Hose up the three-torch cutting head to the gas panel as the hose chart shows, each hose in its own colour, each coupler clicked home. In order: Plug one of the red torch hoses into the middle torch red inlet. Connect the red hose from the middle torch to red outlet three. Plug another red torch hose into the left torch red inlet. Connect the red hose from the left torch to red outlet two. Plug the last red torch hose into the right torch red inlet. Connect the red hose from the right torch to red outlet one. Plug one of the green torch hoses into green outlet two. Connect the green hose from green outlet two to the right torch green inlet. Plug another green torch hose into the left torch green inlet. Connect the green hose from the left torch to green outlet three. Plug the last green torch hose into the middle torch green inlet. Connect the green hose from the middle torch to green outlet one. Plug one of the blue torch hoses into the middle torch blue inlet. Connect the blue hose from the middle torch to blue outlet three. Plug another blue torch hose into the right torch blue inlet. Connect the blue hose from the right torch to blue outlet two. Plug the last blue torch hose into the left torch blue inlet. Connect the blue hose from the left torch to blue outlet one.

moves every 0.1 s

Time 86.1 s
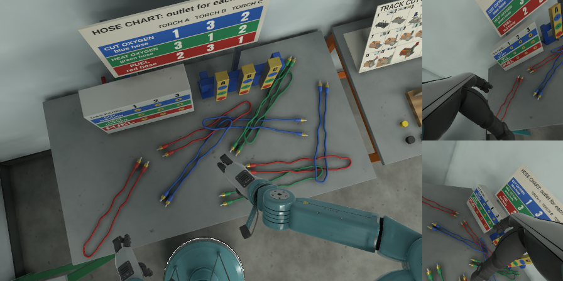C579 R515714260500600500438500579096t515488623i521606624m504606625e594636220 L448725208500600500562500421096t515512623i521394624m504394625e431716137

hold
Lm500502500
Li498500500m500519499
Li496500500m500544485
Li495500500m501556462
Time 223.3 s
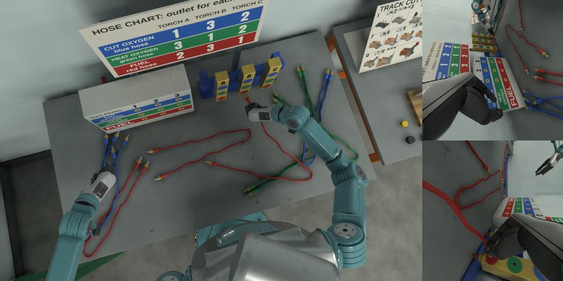C579 R539794338481573565404500472000t514537625i516553626m506545562e619768266 L409751268456577546428500431009t515470624i515436625m506456574e404707160

Rt504524491i505476490
Rt504527489i505474488
Rt505530487i506470485
Rt505532485i506468483
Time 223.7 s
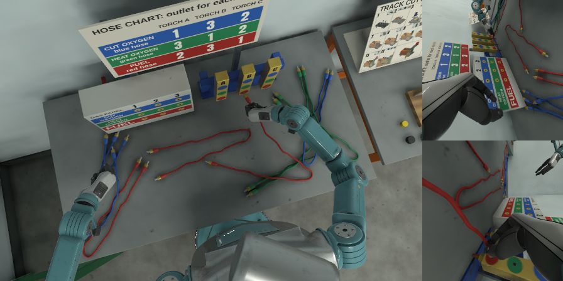C579 R539794338481573565404500472000t514537625i517553626m506545562e619768266 L409751268456577546428500431009t515470624i515436625m506456574e404707160

R499500502t505534484i507467482
R501500498
R502500495
R501500496
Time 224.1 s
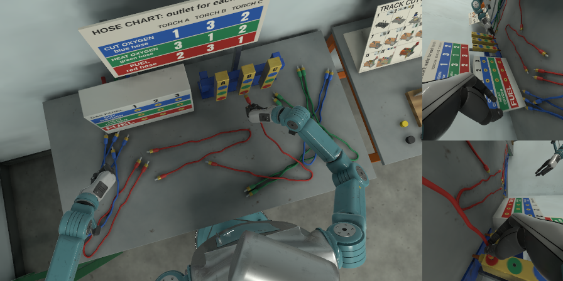C579 R539794337481573566404500472000t513538625i516553626m506545562e620769265 L409751268456577546428500431009t515470624i515436625m506456574e404707160

Rt505529487i506470485
Rt504522492i504477490
Rt503517494i503482493
hold
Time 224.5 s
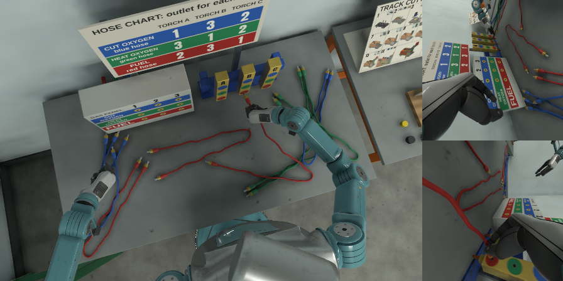C579 R539794337481573566404500472000t515538625i519553626m506545562e620769265 L409751268456577546428500431009t515470624i515436625m506456574e404707160

hold
hold
hold
R500501499501502501500
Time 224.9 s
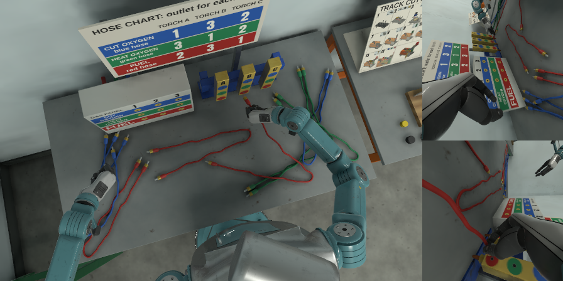C579 R539794337481573566404500472000t516537625i520553626m506545562e620769265 L409751268456577546428500431009t515470624i515436625m506456574e404707160

R499501499503505501500
R497501497504508501500
R494501496506511502500
R494501496506513502500
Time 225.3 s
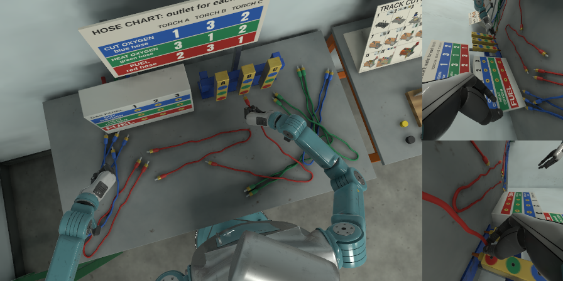C579 R538794336487569571402499482000t516537625i520553626m506545562e619772261 L409751268456577546428500431009t515470624i515436625m506456574e404707160

R495501496506512502500t500519493i499481492
R496500497505509501500t500518494i499482493
R498501498503506501500
R499500499
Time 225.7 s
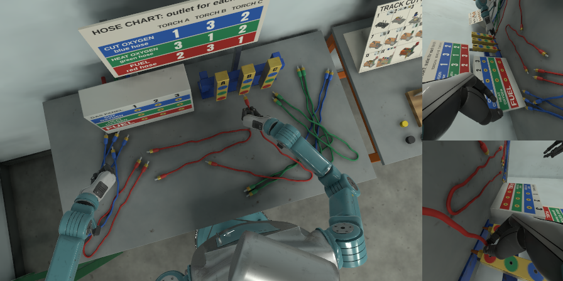C579 R537795335496563577400498496000t515537625i519552626m506545562e616778256 L409751268456577546428500431009t515470624i515436625m506456574e404707160

R500500499501501500500
hold
hold
hold
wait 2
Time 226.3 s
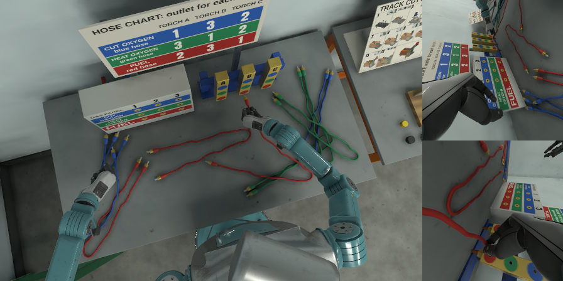C579 R537794335496563578400498497000t515537625i519552626m506545562e615778255 L409751268456577546428500431009t515470624i515436625m506456574e404707160

R501502502
R501503505
R500502507
R499500507
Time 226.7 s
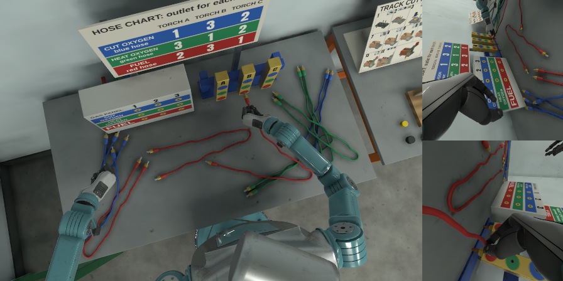C579 R537795337496563578400498497000t515537625i519552626m506545562e615778256 L409751268456577546428500431009t515470624i515436625m506456574e404707160

R498500506
R499500505
R499500504500500500500
Rt502521492i501479491
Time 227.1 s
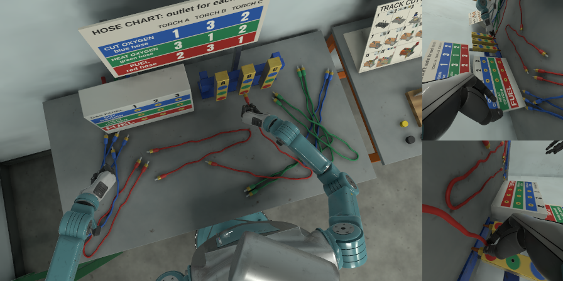C579 R537795338496563577400498497000t515537625i519552626m506545562e614777257 L409751268456577546428500431009t515470624i515436625m506456574e404707160

Rt502524490i502476489
Rt503527488i503474487
Rt504530487i505470485
Rt505532485i506468483
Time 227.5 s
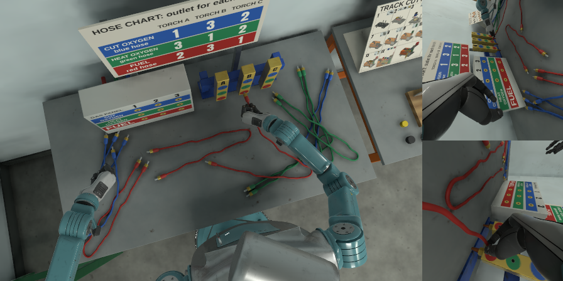C579 R536795338496563578400498497000t513538625i516553626m506545562e614777257 L409751268456577546428500431009t515470624i515436625m506456574e404707160

Rt506533484i507466481
hold
hold
R497498500498504499500
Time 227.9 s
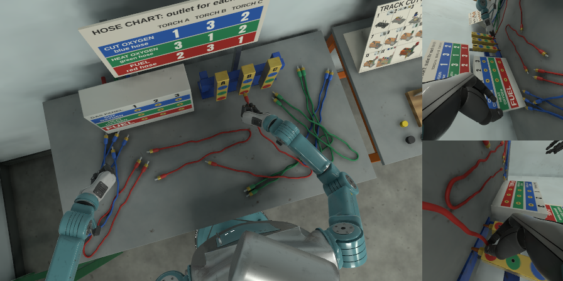C579 R537795338497563577400499497000t514539624i517552626m506545562e614777257 L409751268456577546428500431009t515470624i515436625m506456574e404707160

R494498500496507499500
R494498503497506500500
R496499506
R497499511
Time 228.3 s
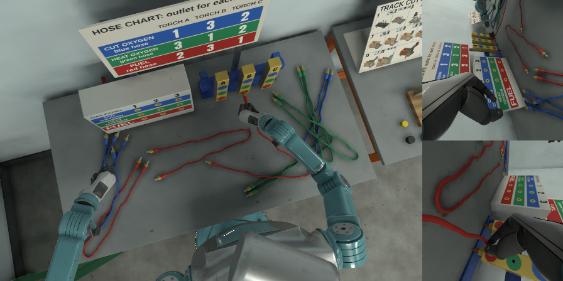C579 R535795339502566575400499504000t514539624i517552626m506545562e610778258 L409751268456577546428500431009t515470624i515436625m506456574e404707160

R497499514
R497499513i506467482
R498500508
R501499499
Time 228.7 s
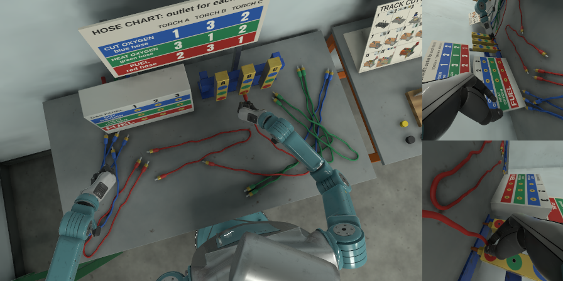C579 R534795341502566575400499504000t514539624i517551626m506545562e608778260 L410751268456577546428500431009t515470624i515436625m506456574e404707160

R504499492
R502500493
hold
R500500496
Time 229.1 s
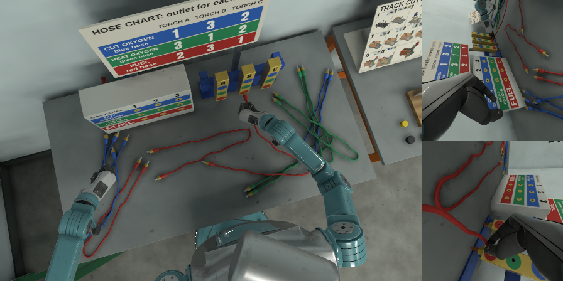C579 R535795339502566575400499504000t514539625i517552626m506545562e610778258 L409751268456577546428500431009t515470624i515436625m506456574e404707160

hold
hold
R499500499t504529487i505471485m500500501
R499500500t503514494i502487494m500499505
Rt502497499i499508500m500499506
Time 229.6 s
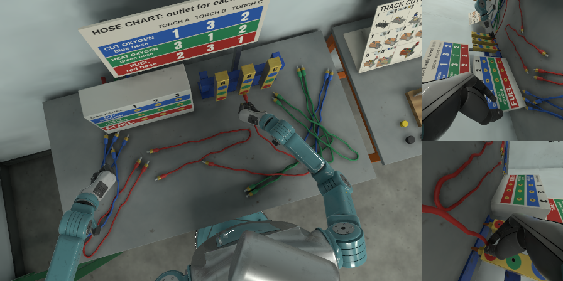C579 R535795340502566575400499504000t514539625i517553626m506545564e610778258 L409751268456577546428500431009t515470624i515436625m506456574e404707160

Rt501491500i498512500m500498508
Rt502489500i498512499m500499508
Rt502490500i498509498m500500505
Rt500496500i499503499m500500502
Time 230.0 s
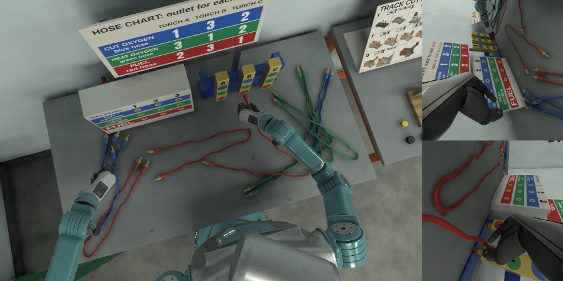C579 R535795339502566575400499504010t515529624i515564625m506543573e610778258 L409751268456577546428500431009t515470624i515436625m506456574e404707160

Rt500500501m500501501
Rt500502500i500499501
R500498498
R501494494
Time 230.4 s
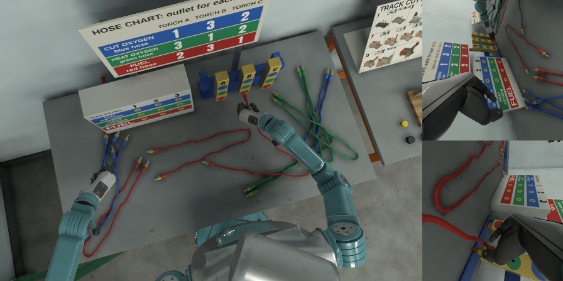C579 R535795339502566575400499504011t515529625i515565625m506544574e610778258 L409751268456577546428500431009t515470624i515436625m506456574e404707160

R499489484500497500500
R495485472499492500500
R490487461497484500500
R486492454494475499500
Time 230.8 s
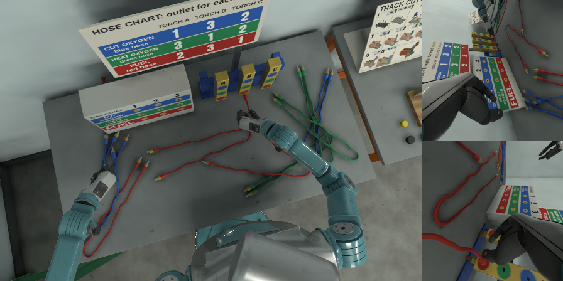C579 R532789328493567574400499492010t515529624i515565625m506544574e615777257 L409751268456577546428500431009t515470624i515436625m506456574e404707160

R482497451493469499500e517487509
R478499450493467499500e508489510
R476501449493466498500e499491512
R475503449493466497500
